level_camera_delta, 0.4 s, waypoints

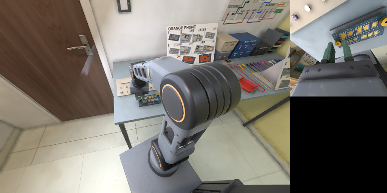R -29 485 401, 1 100 0, 100 -1 -1, 25. Base. Head -27 51. Camera 545, 0 77 64, 100 0 0

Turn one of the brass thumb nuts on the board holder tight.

R498512499500392501500 B500500500 E501499
